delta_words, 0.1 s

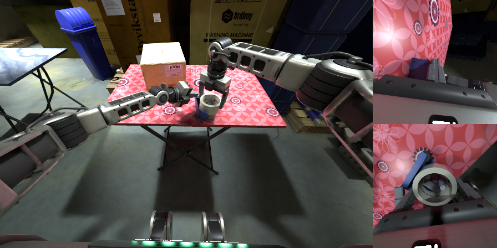R 110 366 451, 0 100 1, 76 1 -65, 97. L 44 379 515, 71 39 58, 46 -89 4, 0. Camera 449, 0 76 65, 100 0 0

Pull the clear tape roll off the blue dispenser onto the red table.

R right 1 up 19 tipaway 0 close 10 L left 1 down 2 tipaway 0 open 1
